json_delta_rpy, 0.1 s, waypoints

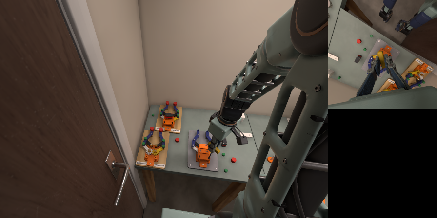R 363 -14 949, 0 0 -100, -73 68 0, 14. Base. Camera -2 146 1537, 68 10 -73, 14 -99 0

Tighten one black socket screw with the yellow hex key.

{"arm": {"position": {"x": 0.3, "y": -0.2, "z": -4.0}, "rotation": {"roll": -0.2, "pitch": 0.0, "yaw": -2.7}, "grip": 0.00}, "base": {"forward": 0.3, "left": 0.4, "turn_left": 0.0}}
